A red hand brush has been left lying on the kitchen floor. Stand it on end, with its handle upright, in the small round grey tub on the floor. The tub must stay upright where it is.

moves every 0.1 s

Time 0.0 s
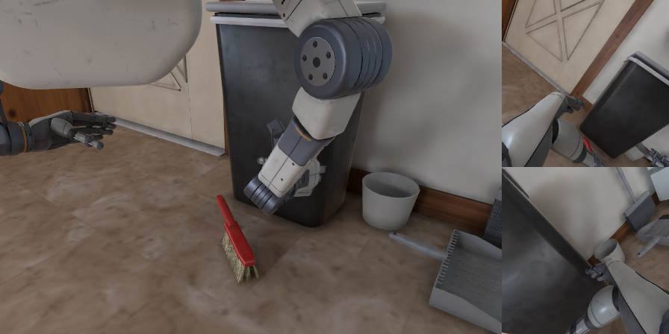C526 R521583428476525594597510522096t515488623i521606624m504606625r487607622l472604602e525515350 L422565429595528512511508401096t515512623i521394624m504394625r487393622l472396602e366516347

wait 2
Ri501500500r500489501l500498501
Ri502500500m501500500r500458494l502476507
Rm502500500r502436467l506446496
Rr503447447l507438468
Ri501500500r502475452l504460454
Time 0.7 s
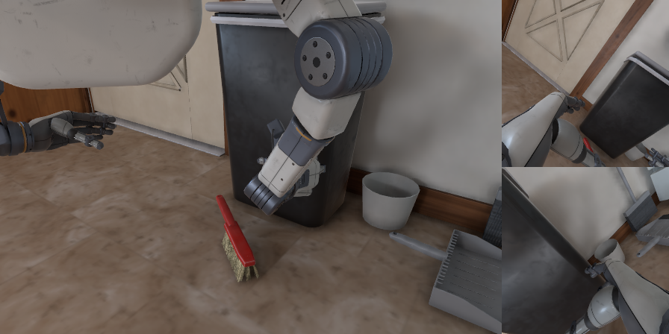C526 R521583428476525594597510522096t515488623i523606624m506606625r489544593l477552599e525515350 L422565429595528512511508401096t515512623i521394624m504394625r487393622l472396602e366516347

hold
Rl501500485
Rt500501500i500499500m500499500r500500498l501500494
R496499505500497499500t500512501i500486501m500488500l501500496
R488498513500493498500
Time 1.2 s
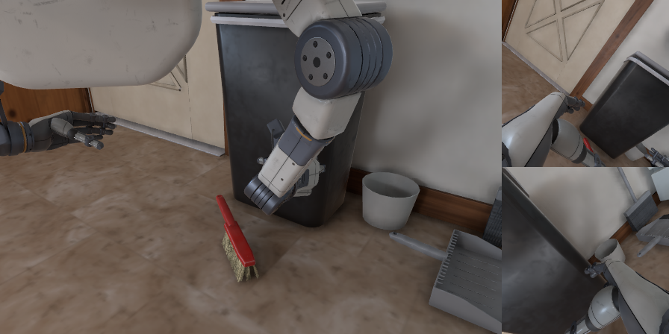C526 R521583428476525594597510522096t515489623i524604625m506606625r490540567l479539562e525515350 L422565429595528512511508401096t515512623i521394624m504394625r487393622l472396602e366516347

R479496522500488497500t500508501i500494500m500488500
R472494528500484495500t500505500i500498500m500495500
R464491531500480493500t500505501i500497500r500500499
R458489532501476490500t500513501i500492501m500496500r500500497l500500498
R454487531502474488500t500505500i500498500r500500499l500500499
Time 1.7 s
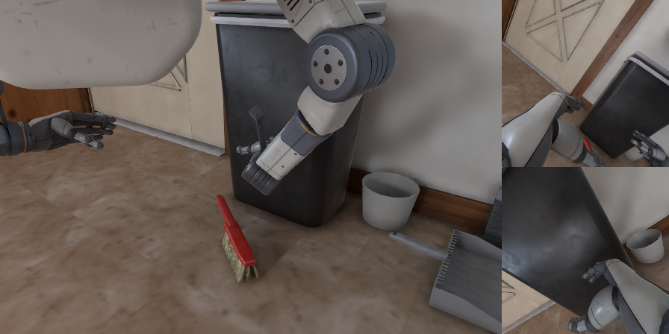C526 R502579443449529581584498554072t515504625i524590626m506592625r490540566l479539559e529518357 L422565429595528512511508401096t515512623i521394624m504394625r487393622l472396602e366516347

R452487527502473486500t500498499i500502500m501500500r500500501l500500501
R453488522503473483500l500500501
R456489517504474482500
R460491512504475481500t500498500m500501500
R463493509505475480500
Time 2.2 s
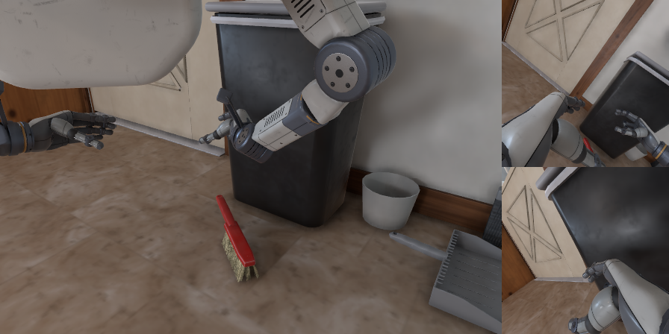C526 R477574454427545552544473586074t515502624i524592626m507591625r490540566l478539560e534520368 L422565429595528512511508401096t515512623i521394624m504394625r487393622l472396602e366516347

R467496506506476479500
R471498502506477478500
R476500500506478477500
R480502500507479477500
R484504500508480477500
